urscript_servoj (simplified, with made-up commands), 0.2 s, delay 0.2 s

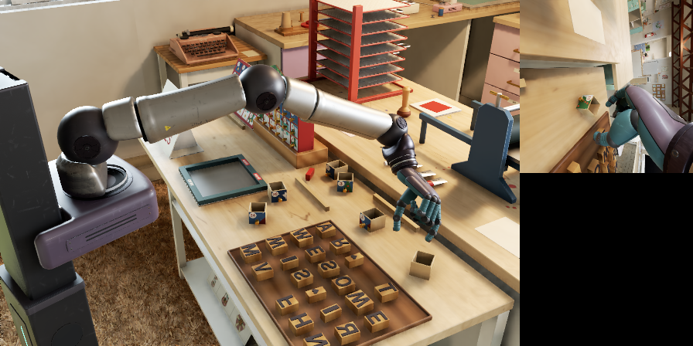R joints 30 80 11 35 117 -75 -119, 579 -427 89, -55 -12 -83, 22 -97 0, 38, tips 15 11 125, 15 84 126, 6 44 74, -10 40 66, -21 39 60. Torso joints 753. Base. Camera -316 -928 788, 58 65 -49, 74 -67 -3
servoj([0.5204, 1.4018, 0.1999, 0.6149, 2.0365, -1.3036, -2.0718])
rq_move(154)
set_thumb([0.015, 0.011, 0.125])
set_index([0.015, 0.084, 0.126])
set_middle([0.006, 0.044, 0.074])
set_ring([-0.010, 0.040, 0.066])
set_little([-0.021, 0.039, 0.060])
set_torso([0.753])
set_base([0.000, 0.000, 0.0000])

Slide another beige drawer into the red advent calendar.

servoj([0.5223, 1.5460, 0.1938, 0.3865, 1.9980, -1.2884, -2.2515])
rq_move(153)
set_middle([0.006, 0.044, 0.075])
set_little([-0.021, 0.039, 0.059])
